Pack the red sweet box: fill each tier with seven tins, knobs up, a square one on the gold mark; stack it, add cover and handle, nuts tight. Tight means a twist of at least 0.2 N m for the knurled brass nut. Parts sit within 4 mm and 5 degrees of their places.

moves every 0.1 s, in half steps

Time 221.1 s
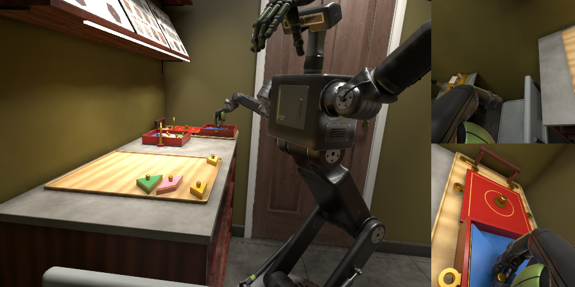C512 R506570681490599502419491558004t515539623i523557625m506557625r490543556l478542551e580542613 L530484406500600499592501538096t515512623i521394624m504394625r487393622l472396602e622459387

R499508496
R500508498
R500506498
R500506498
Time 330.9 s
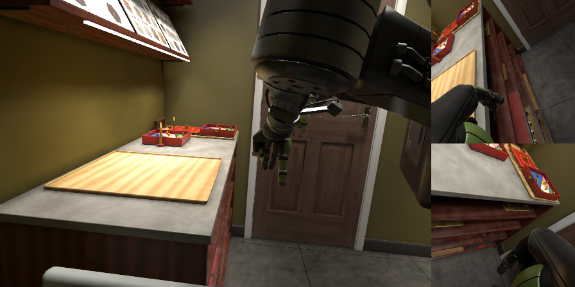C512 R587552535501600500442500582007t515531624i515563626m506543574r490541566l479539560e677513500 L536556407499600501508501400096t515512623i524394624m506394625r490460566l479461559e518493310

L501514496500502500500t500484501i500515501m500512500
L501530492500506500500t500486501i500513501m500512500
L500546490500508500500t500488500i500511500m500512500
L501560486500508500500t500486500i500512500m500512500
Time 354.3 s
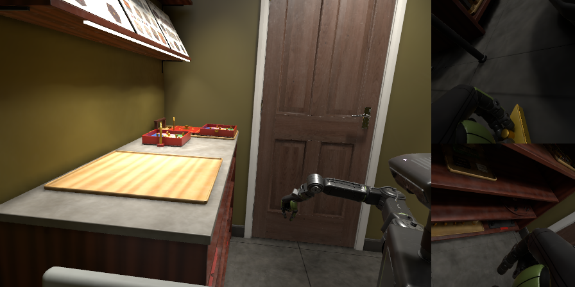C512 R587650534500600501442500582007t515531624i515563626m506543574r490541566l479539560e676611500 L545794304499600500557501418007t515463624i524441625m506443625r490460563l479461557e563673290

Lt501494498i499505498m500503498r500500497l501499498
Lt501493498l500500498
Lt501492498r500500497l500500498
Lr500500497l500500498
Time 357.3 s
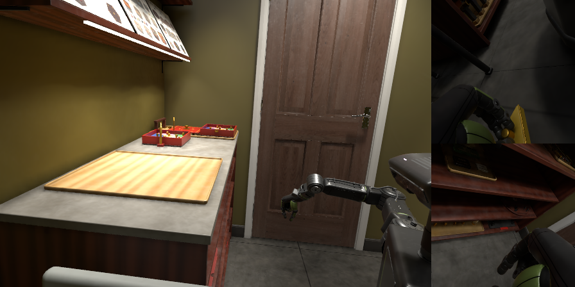C512 R587650534500600501442500582007t515531624i515563626m506543574r490541566l479539560e676611500 L547783308499600500557501418005t515463624i524441625m506445625r490457556l478458551e558660279

R498488500e500488500 L500486500e498486500
R498480500e500480500 L498480498e498482502
R498474500e500472500 L498476498e499476504
R500470500e500468500 L500470500e500470502
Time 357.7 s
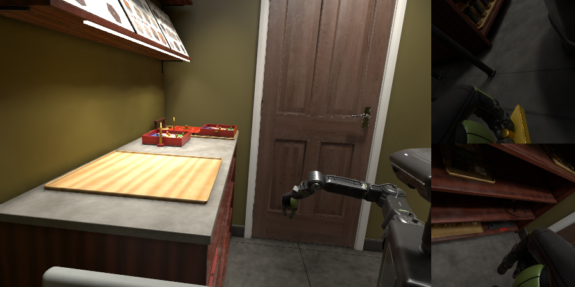C512 R587646534500600501442500582007t515531624i515563626m506543574r490541566l479539560e676607500 L547779308499600500557501418005t515463624i524441625m506445625r490457556l478458551e558656279

R500464500e500462500 L500462500e500462500
R498456500e500460500 L500456500e500458498
R498452498e500458500 L500452500e499452494
R498448500e498458500 L500448500e499450492
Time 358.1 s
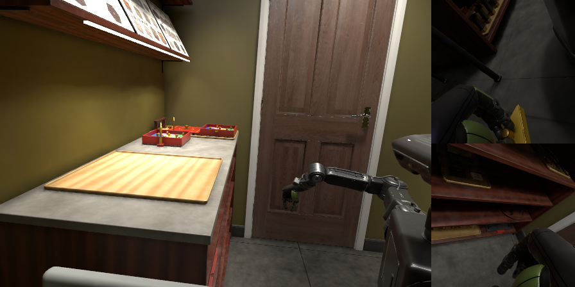C512 R587637534500600501442499582007t515531624i515563626m506543574r490541566l479539560e676599500 L547770308498600500557501418005t515463624i524441625m506445625r490457556l478458551e558647278

R500454500e500460500 L502452500e499452494
R498456500e500460500 L500458500e500458498
R498464500e500462500 L500462500e500464502
R498464500e500460500 L498462500e500462502
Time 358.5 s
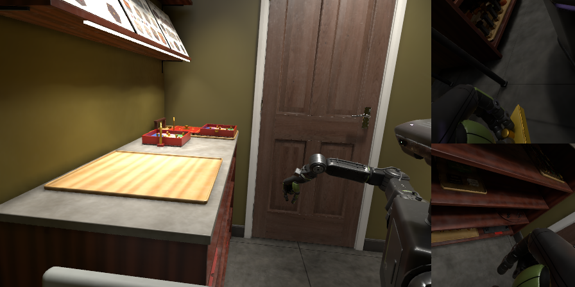C512 R587628534501600500442500582007t515531624i515563626m506543574r490541566l479539560e676590500 L547760308499600500557501418005t515463624i524441625m506445625r490457556l478458551e558638278

R498458500e500458500 L498460502e500460502
R500458500e500458500 L500458500e500458500
R500456500e500458500 L500456500e500456498
R500458500e500460500 L500458500e500458500
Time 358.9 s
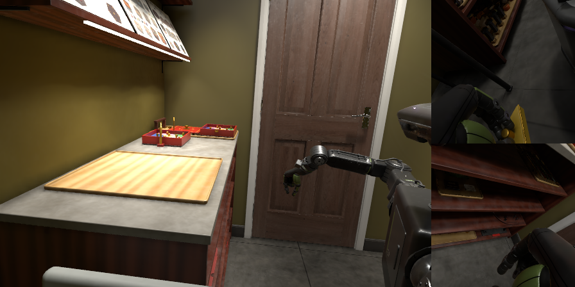C512 R587620534500600501442500582007t515531624i515563626m506543574r490541566l479539560e676581500 L547752308499600500557501418005t515463624i524441625m506445625r490457556l478458551e558629278

R498460500e500460500 L500460500e500460502
R496458501e500458500 L500458500e500458500
R498460500e500458500 L498458500e500458500
R498460500e500458500 L500458500e500460500
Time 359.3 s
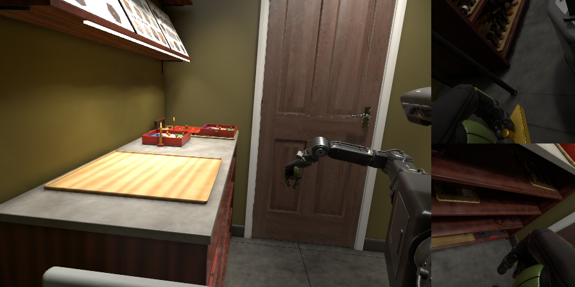C512 R587610534500600501442500582007t515531624i515563626m506543574r490541566l479539560e676572500 L547742308499600500557501418005t515463624i524441625m506445625r490457556l478458551e558620278

R498458500e500460500 L500460500e500460502
R498456500e500458500 L500456500e500458500
R498456500e500456500 L498456500e500458500
R500458500e500456500 L498456500e500456498
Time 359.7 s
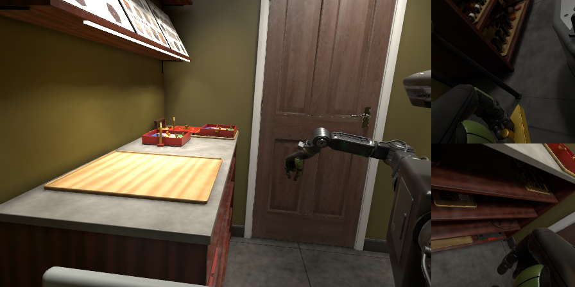C512 R587601534500600501442500582007t515531624i515563626m506543574r490541566l479539560e676563500 L547733308499600500557501418005t515463624i524441625m506445625r490457556l478458551e558611278

R498460500e500460500 L500462500e500462502
R498458500e500460500 L500458500e500458500
R498458500e500460500 L500458500e500458500
R498460500e500460500 L500458500e500460500
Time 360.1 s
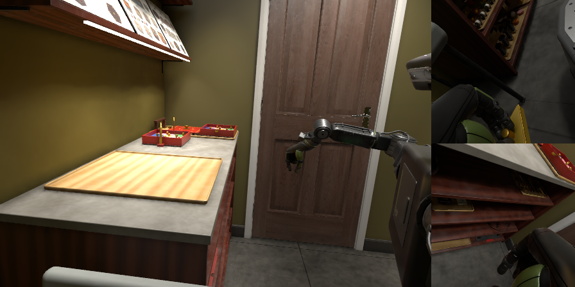C512 R587592534500600501442500582007t515531624i515563626m506543574r490541566l479539560e676554500 L547724308499600500557501418005t515463624i524441625m506445625r490457556l478458551e558602278

R498458500e500460500 L500458500t501490497i498509497m501501500e500458500
R498456500e500458500 L498458500e500458500
R500458500e500458500 L498458500e500458500
R500460500e500458500 L500460500e500460500
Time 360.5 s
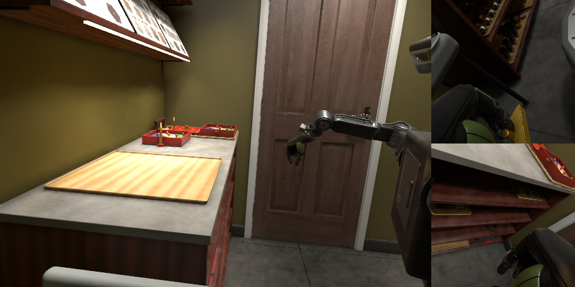C512 R587584534500600501442500582007t515531624i515563626m506543574r490541566l479539560e676545500 L547717308499600500557501418005t515463624i523441625m506444625r490457556l478458551e558593278

R498458500e500460500 L500458500e500458498
R498462500e500462500 L500460500e500460500
R498458500e500460500 L500460500e500460502
R498456500e500458500 L498456500e500458500
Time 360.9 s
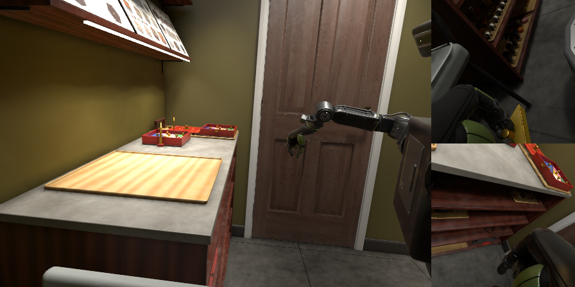C512 R587574534500600501442500582007t515531624i515563626m506543574r490541566l479539560e676537500 L547707308499600500557501418005t515463624i523441625m506444625r490457556l478458551e558584278

R498458500e500458500 L498458500e500458500
R500460500e500458500 L500458500e500460500
R500458500e500458500 L500458500e500460500
R500458500e500458500 L500460500e500460502
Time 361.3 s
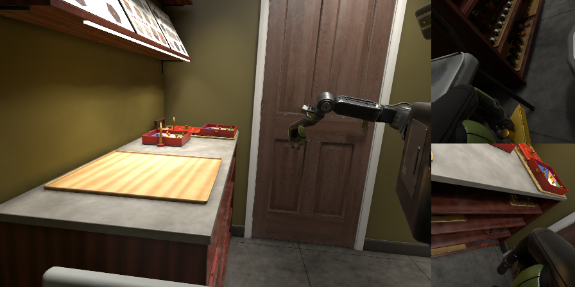C512 R587565534500600501442500582007t515531624i515563626m506543574r490541566l479539560e676528500 L547698308499600500557501418005t515463624i523441625m506444625r490457556l478458551e558575278

R498458500e500458500 L500458500e500460500
R498458500e500460500 L500456500e500458500
R500460500e500458500 L500458500e500458502
R500460500e502456500 L500464500e501464506
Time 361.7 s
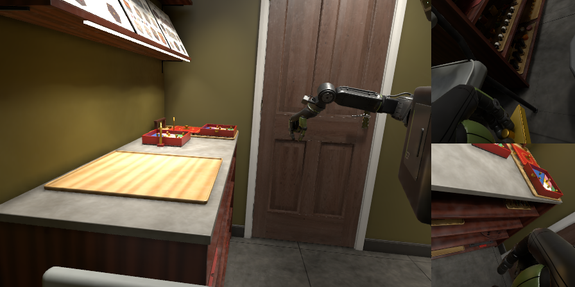C512 R587556534500600501442500582007t515531624i515563626m506543574r490541566l479539560e676519500 L547689308499600500557501418005t515463624i523441625m506444625r490457556l478458551e558566278

R500470500e502458500 L498470500e502470510
R498476500e500470500 L500474500e501476506
R498480500e500480500 L500480500e500482502
R500486498e500490500 L500488500
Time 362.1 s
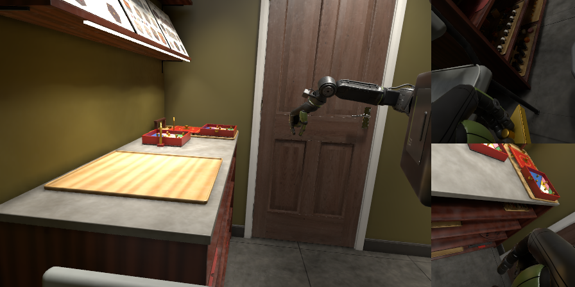C512 R587551535500600501442500582007t515531624i515563626m506543574r490541566l479539560e676512500 L547684308499600500557501418005t515463624i523441625m506444625r490457556l478458551e558561279

hold
hold
hold
hold
L500498500e507500495
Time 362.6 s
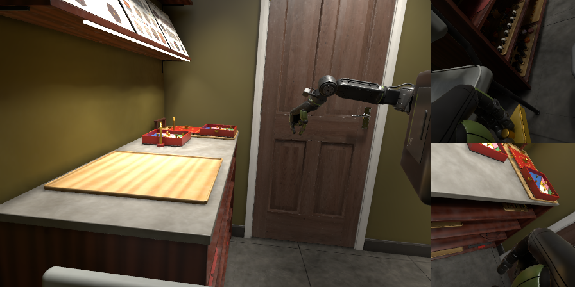C512 R587551534500600501442500582007t515531624i515563626m506543574r490541566l479539560e677511500 L547683308499600500557501418005t515463624i523441625m506444625r490457556l478458551e558561279

Le518500489
Le526500485
L500498500e530502484
Le530502486
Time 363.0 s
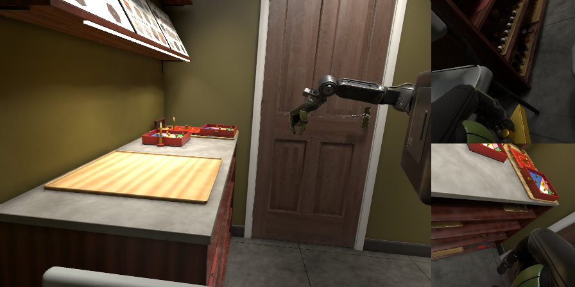C512 R587551534500600501442500582007t515531624i515563626m506543574r490541566l479539560e677511500 L547683308499600500557501418005t515463624i523441625m506444625r490457556l478458551e563561277

Le528502489
Le527504491
Le527504493
Le528504495
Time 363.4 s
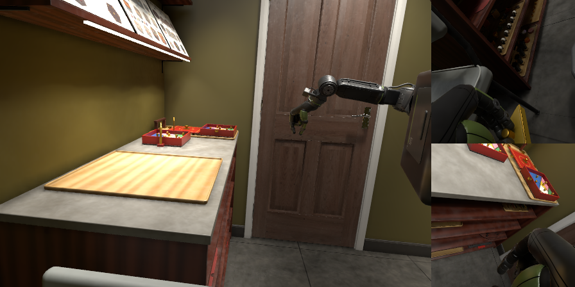C512 R587550534500600501442500582007t515531624i515563626m506543574r490541566l479539560e676511500 L547683308499600500556501417005t515463624i523441625m506444625r490457556l478458551e569562275

Le528504495
Le526506495
Lt502490497m500502499e526506495
Le524506498
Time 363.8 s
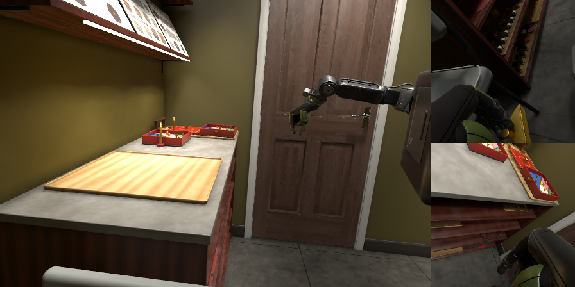C512 R587551534500600501442500582007t515531624i515563626m506543574r490541566l479539560e676511500 L547683308499600500557501418005t515463624i523441625m506444625r490457556l478458551e574563274

Le524506500
Le524506500
Le522506500
Le523506502
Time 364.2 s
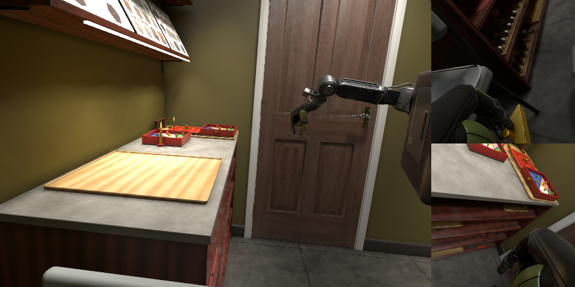C512 R587551534500600501442500582007t515531624i515563626m506543574r490541566l479539560e676511500 L547683308499600500557501418005t515463624i523441625m506445625r490457556l478458551e579564273

Le523506502
Le521506502
Le521508504
Le523508504
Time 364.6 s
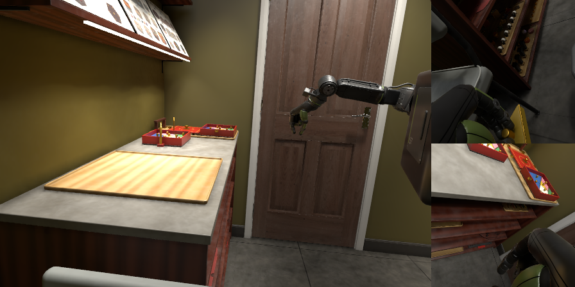C512 R587550534500600501442500582007t515531624i515563626m506543574r490541566l479539560e676511500 L547683308499600500557501418005t515463624i523441625m506445625r490457556l478458551e584566274

Le521508506
Le520506507
R498498498 L501494506500502500500
R497500496500498500500 L501490514500504500500
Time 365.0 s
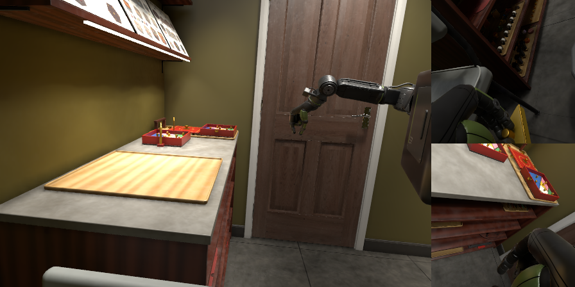C512 R587550534500600501442500582007t515531624i515563626m506543574r490541566l479539560e676511500 L547683308499600500556501417005t515463624i523441625m506445625r490457556l478458551e588567275

R497500492500496500500 L502482524500506500500
R494498489500494500500 L504476532500508500500
R493498485500492500500 L504470544500510500500
R493500483500490500500 L504466552500512500500
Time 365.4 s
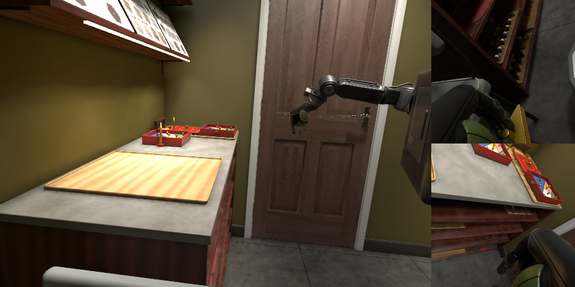C512 R586550532500600501439500579007t515531624i515563626m506543574r490541566l479539560e677511500 L548678315498600500551501414005t515463624i523441625m506445625r490457556l478458551e586563272

R493500483500490500500 L505464558500514500500
R491498483500490500500 L505462562502514498500
R490498481500490500500 L505462562502514498500
R490498481500490500500 L505460560500512500500
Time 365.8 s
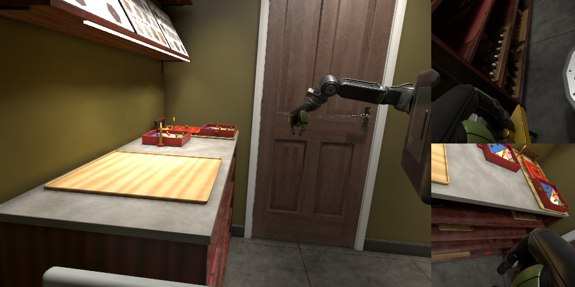C512 R584550528500600501433500574007t515531624i515563626m506543574r490541566l479539560e677511500 L549670328499600500542501409005t515463624i523441625m506445625r490457556l478458551e577558269

R492498481500488500500 L505460560500512500500
R492498481500488500500 L505462562502512500500
R492498481500490500500 L503462560502512500500
R492498481498490500500 L503460560500510500500
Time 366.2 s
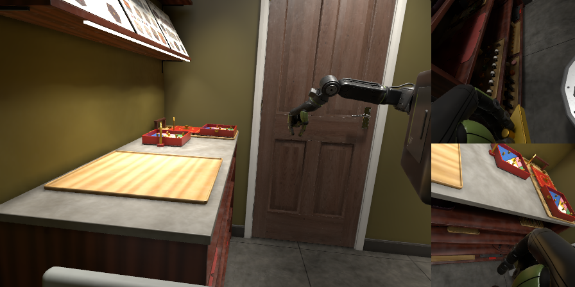C512 R583550524500600501427499568007t515531624i515563626m506543574r490541566l479539560e677511500 L551662341499600501534501406005t515463624i523441625m506445625r490457556l478458551e567555270

R492498481498490500500 L501460559500510500500
R492498481500490500500 L501462561502510498500
R490498481500490500500 L499462559500508498500e446494526
R490498481500488500500 L501462559500506500500e452496527
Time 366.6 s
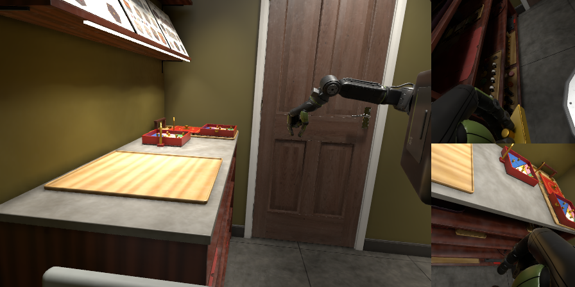C512 R581550520500600500422500563007t515531624i515563626m506543574r490541566l479539560e677511500 L551654354499600500528501404005t515462624i523442625m506445625r490457556l478458551e555553275

R492498479500488500500 L499462561500506500500e460500528
R494498479500490500500 L499460563
R492498481500490500500 L497460564500504500500
R492498481500490500500 L495462562
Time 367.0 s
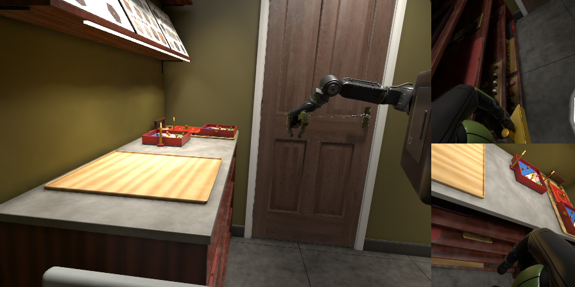C512 R580550516500600501417500556007t515531624i515563626m506543574r490541566l479539560e676511500 L551646368499600500525500403005t515462624i523442625m506445625r490457556l478458551e548554281

R492498481500490500500 L493464562
R492498481500490500500 L495464564
R492498481500488500500 L495462562
R492498479500488500500 L493462560
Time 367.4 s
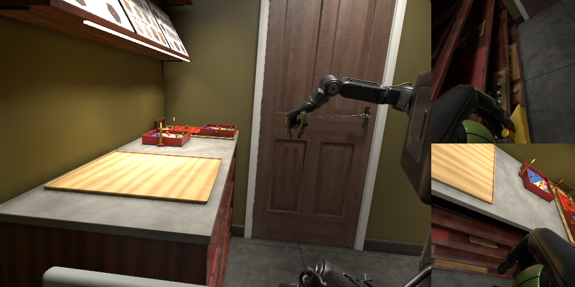C512 R578550512500600501413500549007t515531624i515563626m506543574r490541566l479539560e676511501 L550638381499600500524500403005t515462624i523442625m506445625r490457556l478458551e543557289

R492496479500490500500 L491462561500498500500
R492496479500490500500 L491462561
R492498481500490500500 L491460561502496500500e475508549
R494498481500490500500 L490460559
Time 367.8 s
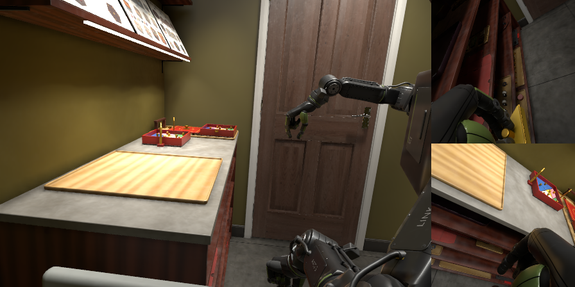C512 R576550508500600501409500542007t515531624i515563626m506543574r490541566l479539560e675510501 L548630395499600500526501403005t515462624i523442625m506445625r490457556l478458551e538559298

R494498479500490500500 L489460559500496500500
R494496479500490500500 L488458557500496500500
R492496479500488500500 L488456555500496500500
R492496479500488500500 L487456553500496500500
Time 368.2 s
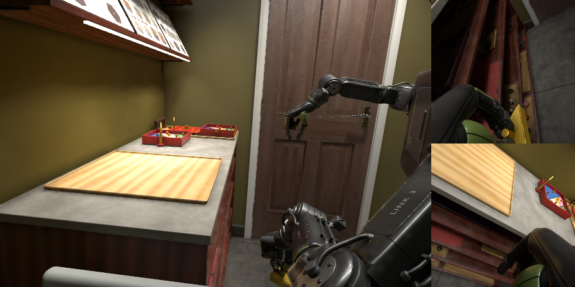C512 R575550505500600501407500536007t515531624i515563626m506543574r490541566l479539560e674510502 L546623406499600500528500404004t515462624i523442625m506445625r490457556l478458551e533560309

R494498477500490500500 L487454553500496500500
R494498477498490500500 L489452551500496500500
R494496479500490500500 L491448548502496500500
R494496479500490500500 L491446548502496502500
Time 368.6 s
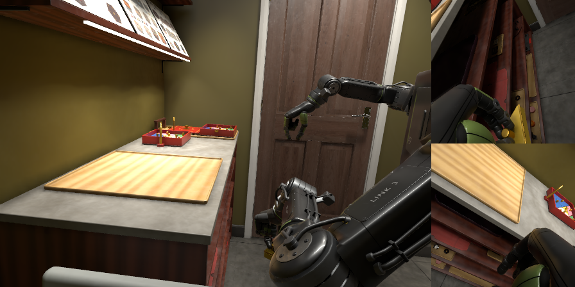C512 R573550501500600500404500528007t515531624i515563626m506543574r490541566l479539560e672510502 L543613418499600500531500405004t515462624i523442625m506445625r490457556l478458551e530560320

R494496479500490500500 L490446547
R494496479500490500500 L490444547500498500500
R494496479500488500500 L492442542
R494498479500488500500 L491440540500498500500e481472550
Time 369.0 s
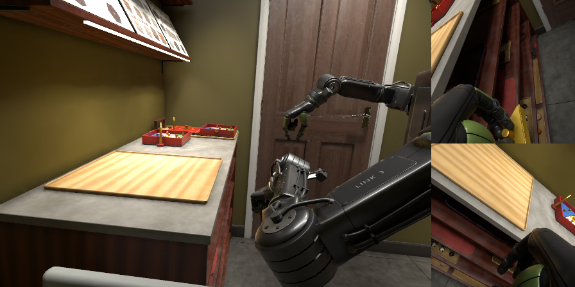C512 R572550496500600500402500520007t515531624i515563626m506543574r490541566l479539560e671509503 L541600430499600500533501406004t515462624i523442625m506445625r490457556l478458551e527557331

R494498479500490500500 L493438538
R494498479500490500500 L492436536
R494496479500490500500 L490436534
R494496479500490500500 L490436534
